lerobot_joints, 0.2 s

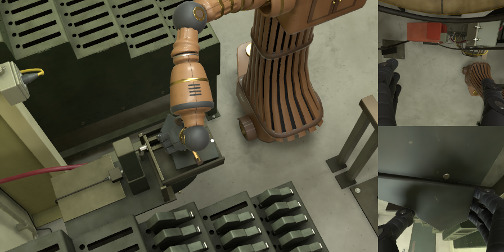R joints -29 121 72 115 -100 64, 380 -679 1193, -52 -8 -85, 18 -98 -2, 79, tips 0 -46 145, 23 50 146, 0 50 146, -23 51 146. L joints 21 115 72 -70 108 -107, 363 684 1430, 17 0 -99, 0 -100 0, 126, tips 0 76 145, 23 -74 147, 0 -74 147, -23 -74 147. Torso joints 830. Camera 1060 -843 2698, -41 12 -90, 38 92 -5
{"right_j1.pos": -29.4, "right_j2.pos": 121.1, "right_j3.pos": 72.2, "right_j4.pos": 115.0, "right_j5.pos": -99.8, "right_j6.pos": 64.4, "right_grip.pos": 63, "right_thumb_x.pos": 0.0, "right_thumb_y.pos": -46.4, "right_thumb_z.pos": 144.7, "right_index_x.pos": 23.0, "right_index_y.pos": 50.0, "right_index_z.pos": 146.4, "right_middle_x.pos": 0.0, "right_middle_y.pos": 50.3, "right_middle_z.pos": 146.3, "right_ring_x.pos": -23.0, "right_ring_y.pos": 50.5, "right_ring_z.pos": 146.3, "left_j1.pos": 21.0, "left_j2.pos": 114.7, "left_j3.pos": 71.8, "left_j4.pos": -69.8, "left_j5.pos": 108.2, "left_j6.pos": -107.4, "left_grip.pos": 100, "left_thumb_x.pos": 0.0, "left_thumb_y.pos": 75.7, "left_thumb_z.pos": 144.9, "left_index_x.pos": 23.0, "left_index_y.pos": -74.1, "left_index_z.pos": 146.5, "left_middle_x.pos": 0.0, "left_middle_y.pos": -74.1, "left_middle_z.pos": 146.5, "left_ring_x.pos": -23.0, "left_ring_y.pos": -74.1, "left_ring_z.pos": 146.5, "t1.pos": 830.0}

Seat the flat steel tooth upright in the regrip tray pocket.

{"right_j1.pos": -25.7, "right_j2.pos": 118.5, "right_j3.pos": 74.5, "right_j4.pos": 114.0, "right_j5.pos": -102.9, "right_j6.pos": 70.7, "right_grip.pos": 51, "right_thumb_x.pos": 0.0, "right_thumb_y.pos": -17.3, "right_thumb_z.pos": 140.0, "right_index_x.pos": 23.0, "right_index_y.pos": 32.6, "right_index_z.pos": 145.6, "right_middle_x.pos": 0.0, "right_middle_y.pos": 32.8, "right_middle_z.pos": 145.5, "right_ring_x.pos": -23.0, "right_ring_y.pos": 32.9, "right_ring_z.pos": 145.6, "left_j1.pos": 21.4, "left_j2.pos": 114.5, "left_j3.pos": 71.9, "left_j4.pos": -70.1, "left_j5.pos": 108.3, "left_j6.pos": -107.4, "left_grip.pos": 100, "left_thumb_x.pos": 0.0, "left_thumb_y.pos": 75.8, "left_thumb_z.pos": 144.9, "left_index_x.pos": 23.0, "left_index_y.pos": -74.1, "left_index_z.pos": 146.5, "left_middle_x.pos": 0.0, "left_middle_y.pos": -74.1, "left_middle_z.pos": 146.5, "left_ring_x.pos": -23.0, "left_ring_y.pos": -74.1, "left_ring_z.pos": 146.5, "t1.pos": 830.2}
